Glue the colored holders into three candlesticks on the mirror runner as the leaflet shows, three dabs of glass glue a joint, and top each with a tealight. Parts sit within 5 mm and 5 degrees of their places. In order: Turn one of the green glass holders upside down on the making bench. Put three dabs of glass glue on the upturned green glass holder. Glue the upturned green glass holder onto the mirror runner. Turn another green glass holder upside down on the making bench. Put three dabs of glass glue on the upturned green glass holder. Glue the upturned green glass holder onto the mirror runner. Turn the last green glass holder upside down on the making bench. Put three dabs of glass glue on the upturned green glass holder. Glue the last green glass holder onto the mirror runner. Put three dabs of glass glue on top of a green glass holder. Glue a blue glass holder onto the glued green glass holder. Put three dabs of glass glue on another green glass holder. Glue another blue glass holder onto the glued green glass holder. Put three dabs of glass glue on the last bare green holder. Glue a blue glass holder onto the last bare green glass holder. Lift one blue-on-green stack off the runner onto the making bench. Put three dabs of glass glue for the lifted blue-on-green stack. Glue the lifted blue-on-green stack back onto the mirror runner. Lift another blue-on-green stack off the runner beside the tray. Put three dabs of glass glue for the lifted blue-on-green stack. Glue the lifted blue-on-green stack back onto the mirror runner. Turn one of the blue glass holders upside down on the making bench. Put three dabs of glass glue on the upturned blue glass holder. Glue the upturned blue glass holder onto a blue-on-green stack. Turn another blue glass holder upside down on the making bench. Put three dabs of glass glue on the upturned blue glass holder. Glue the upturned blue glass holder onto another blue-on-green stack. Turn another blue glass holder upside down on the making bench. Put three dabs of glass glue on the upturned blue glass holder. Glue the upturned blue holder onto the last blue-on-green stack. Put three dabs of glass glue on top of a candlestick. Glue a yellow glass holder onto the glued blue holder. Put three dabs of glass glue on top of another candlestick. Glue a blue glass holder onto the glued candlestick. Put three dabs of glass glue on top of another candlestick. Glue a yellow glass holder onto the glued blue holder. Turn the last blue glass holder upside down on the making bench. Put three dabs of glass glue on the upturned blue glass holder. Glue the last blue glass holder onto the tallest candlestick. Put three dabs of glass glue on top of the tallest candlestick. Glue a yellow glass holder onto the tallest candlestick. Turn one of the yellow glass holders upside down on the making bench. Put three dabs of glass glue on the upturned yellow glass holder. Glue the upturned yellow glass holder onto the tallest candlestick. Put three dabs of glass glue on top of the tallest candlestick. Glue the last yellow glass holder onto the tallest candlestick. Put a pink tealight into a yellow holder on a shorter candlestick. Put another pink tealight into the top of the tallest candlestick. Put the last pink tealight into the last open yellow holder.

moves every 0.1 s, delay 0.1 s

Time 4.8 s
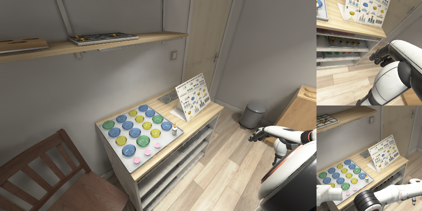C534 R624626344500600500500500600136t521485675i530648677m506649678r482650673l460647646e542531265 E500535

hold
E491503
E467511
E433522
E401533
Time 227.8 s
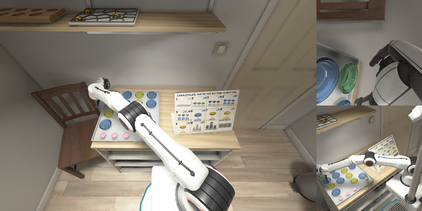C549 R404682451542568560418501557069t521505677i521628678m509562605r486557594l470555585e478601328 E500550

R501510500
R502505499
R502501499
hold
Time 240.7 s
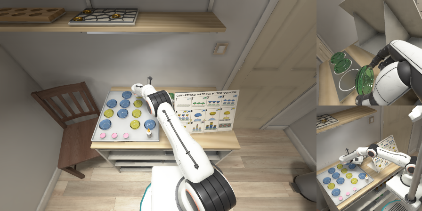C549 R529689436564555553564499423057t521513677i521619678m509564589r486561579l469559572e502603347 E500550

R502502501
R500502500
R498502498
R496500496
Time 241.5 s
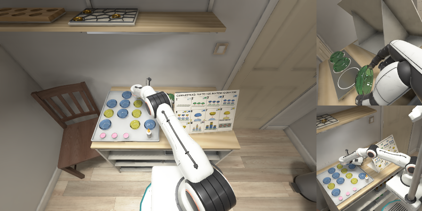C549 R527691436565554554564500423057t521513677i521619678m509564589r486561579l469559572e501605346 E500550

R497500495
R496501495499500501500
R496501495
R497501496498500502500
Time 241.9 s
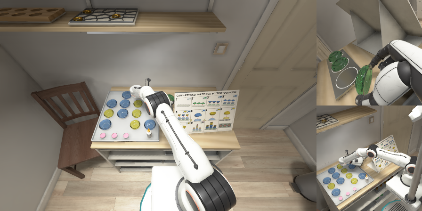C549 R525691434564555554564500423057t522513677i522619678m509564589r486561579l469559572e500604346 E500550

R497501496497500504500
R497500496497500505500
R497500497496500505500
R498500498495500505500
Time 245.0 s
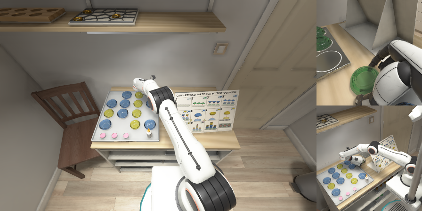C549 R518699429542584536565500424057t522513677i522619678m509564589r486561579l469559572e504597347 E500550

Rt500497500i500503500
Rt500491500i500510500m500498506r500498505l501498504
Rt499489500i500511500m500497510l500498504
Rt498490499i499510499m500497511r500497509l501497505
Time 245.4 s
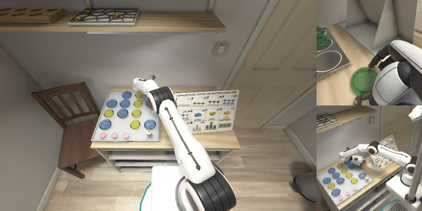C549 R518699429542584536565500424063t523509677i522623678m509563590r486560581l469559573e504597347 E500550

Rt498494499i499506499m500500509r500499506l501498506
Rt499501500i499500500m500501507r500499508l501499508
Rt500508501i500493501m500501502r500500503l500500504
Rt500512501i501488501m500500496r500500498l500501498
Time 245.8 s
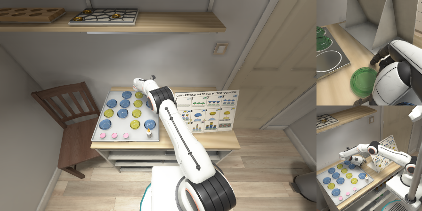C549 R518699429542584536565500424076t522500676i521634678m509561604r486558590l470555582e504597347 E500550

Rt500514501i501486501l501501496
Rt499509500m500500495r500500496l501501496
Rt499502500i500498500m500500496r500501496l501501497
Rt499502499i499499499m500500496r500501496l500501497
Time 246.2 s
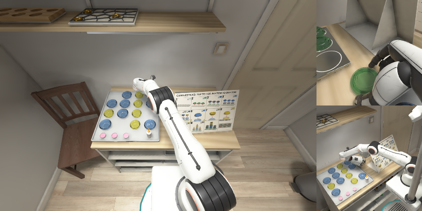C549 R518699429542584536565500424056t523513678i522620679m509562599r486558588l470556579e504597347 E500550

R501499499t499497499i499504499m500501496
R501496498m500500501r500500501l500500502
R501491499499500501500m500500505r500499504l500499504
R501485499499499502500t500498500m500500509r500499505l500499504
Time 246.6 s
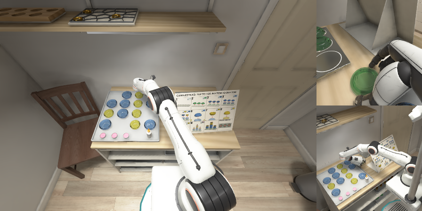C549 R518699429542584535565500424060t522511677i521623678m509562595r486558585l470557577e504597346 E500550

R501481499498498502500t500493500i500506500m500500508
R501503499500501500500r500500503l500500502
Ri500504500r500500503l500500502
Rr500500503l500500502
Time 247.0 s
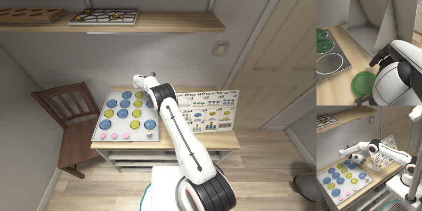C549 R518694429540585535565501424068t522505677i521628678m509562605r486557590l469556581e505594346 E500550

Rr500500502l501500502
hold
R501499499l501499501
R501496499500499500500l500499501
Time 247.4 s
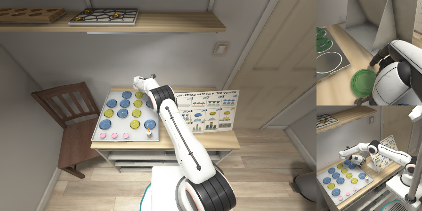C549 R518697429541584535564500424070t522504676i521629678m509562605r486557593l470556584e505596346 E500550

R501492499
R501487499499499501500
R501484499499499501500
R502481500498498501500
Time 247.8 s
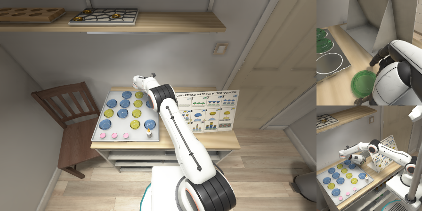C549 R518694429540585535566500425070t522504676i521629678m509562605r486557593l470555585e505593346 E500550

R504480502497496500500
R507481505497494498500
R509484508496491496500
R510488511494488495500
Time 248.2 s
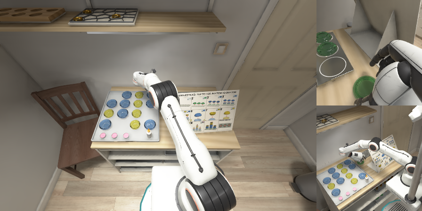C549 R520686430538586534570497429070t522504676i521629678m509562605r486557593l470555585e506587344 E500550

R511490513493487494500
R511491513493487493500
R509491512493487493500
R505491510492486494500
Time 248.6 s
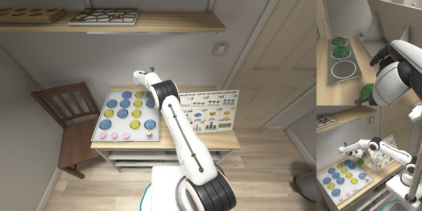C549 R524682436539587532582484445070t522504676i521629678m509562605r486557593l470555585e507587345 E500550

R502491508491486494500
R500491506490487495500
R499492504490488495500
R497492503489488496500
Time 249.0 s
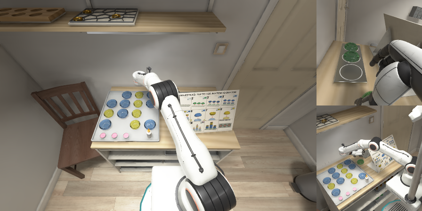C549 R525678439539588527589471466070t522504676i521629678m509562605r486557593l470555585e506587344 E500550

R495493501489488496500
R494493500489488497500
R492494499488488498500
R490494498488488498500
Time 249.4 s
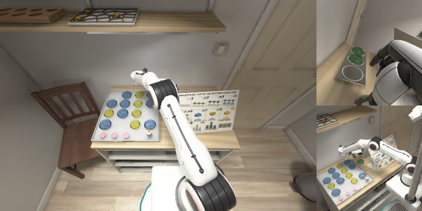C549 R523675440540590519592461489070t522504676i521629678m509562605r486557593l470555585e505585343 E500550

R489495495488489498500
R489495494488489498500
R489494495487489498500
R488494493487489499500
